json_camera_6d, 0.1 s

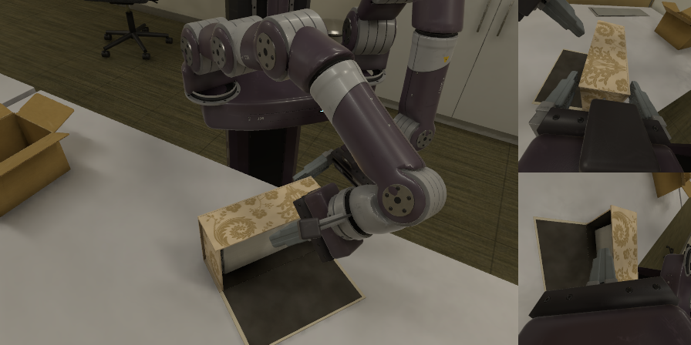R 35 103 610, -64 34 68, -43 -90 4, 0. L 104 45 717, -83 56 -7, -46 -61 64, 94. Camera 628, 2 -74 -67
{"right": {"position": [0.035, 0.103, 0.610], "rotation": [-0.629, 0.274, -0.728, -0.435, -0.900, 0.037], "gripper": 0.000}, "left": {"position": [0.104, 0.045, 0.717], "rotation": [-0.313, -0.566, -0.763, -0.464, -0.610, 0.643], "gripper": 0.094}}

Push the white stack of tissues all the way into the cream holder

{"right": {"position": [0.011, 0.086, 0.578], "rotation": [-0.617, 0.258, -0.744, -0.497, -0.860, 0.114], "gripper": 0.000}, "left": {"position": [0.103, 0.044, 0.717], "rotation": [-0.314, -0.566, -0.762, -0.465, -0.609, 0.643], "gripper": 0.094}}
